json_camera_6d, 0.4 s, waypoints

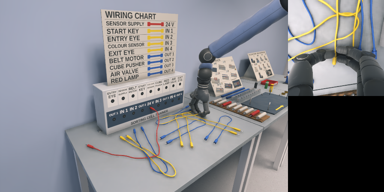R 340 115 1066, -1 92 40, -38 -37 84, 2, tips 0 -14 158, 15 9 161, -15 13 161. Base. Camera 493, -1 -93 -36
{"arm": {"position": [0.340, 0.115, 1.066], "rotation": [-0.923, 0.148, -0.355, -0.385, -0.372, 0.845], "gripper": 0.002, "thumb": [0.000, -0.014, 0.158], "index": [0.015, 0.009, 0.161], "middle": [-0.015, 0.013, 0.161]}, "base": [0.000, 0.000, 0.000]}

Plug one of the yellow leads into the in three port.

{"arm": {"position": [0.341, 0.117, 1.066], "rotation": [-0.923, 0.149, -0.355, -0.385, -0.372, 0.845], "gripper": 0.000, "thumb": [0.000, -0.012, 0.157], "index": [0.015, 0.005, 0.159], "middle": [-0.015, 0.010, 0.159]}, "base": [0.000, 0.000, 0.000]}
